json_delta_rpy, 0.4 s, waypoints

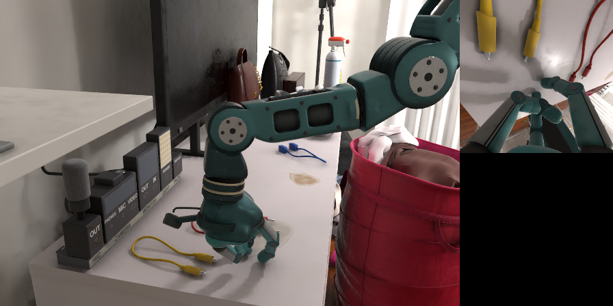R 477 -108 12, -42 -28 -87, -72 -48 50, 27, tips 0 29 107, 15 9 152, -16 9 152. Base. Camera 688 456 405, -28 -90 -33, -96 30 0

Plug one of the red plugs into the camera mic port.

{"arm": {"position": {"x": -0.6, "y": -0.4, "z": -0.8}, "rotation": {"roll": 0.0, "pitch": -0.3, "yaw": 0.5}, "grip": 0.21, "thumb": {"thumb_x": 0.0, "thumb_y": 0.2, "thumb_z": -0.8}, "index": {"index_x": 2.0, "index_y": 1.0, "index_z": 1.0}, "middle": {"middle_x": -2.7, "middle_y": 1.6, "middle_z": 0.4}}}
